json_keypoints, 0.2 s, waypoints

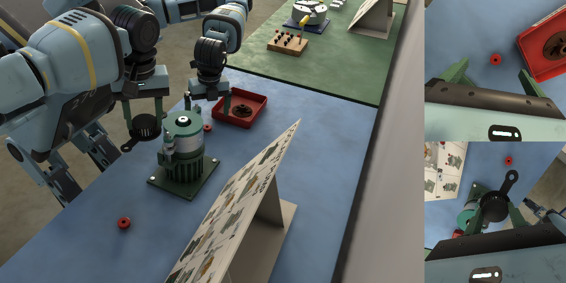R 384 -134 239, 0 -1 -100, -75 -66 1, 52. L 378 172 66, -1 0 -100, 70 71 -1, 110. Base. Camera 793 -614 707, -34 68 -65, 88 47 3
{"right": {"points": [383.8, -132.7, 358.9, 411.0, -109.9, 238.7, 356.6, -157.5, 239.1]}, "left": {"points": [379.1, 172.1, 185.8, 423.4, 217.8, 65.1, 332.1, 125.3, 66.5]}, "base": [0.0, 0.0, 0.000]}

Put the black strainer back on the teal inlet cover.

{"right": {"points": [397.4, -82.5, 356.1, 421.6, -62.2, 236.1, 374.3, -103.6, 236.0]}, "left": {"points": [378.9, 172.2, 185.9, 423.5, 217.8, 65.3, 331.9, 125.5, 66.6]}, "base": [0.0, -0.1, 0.000]}
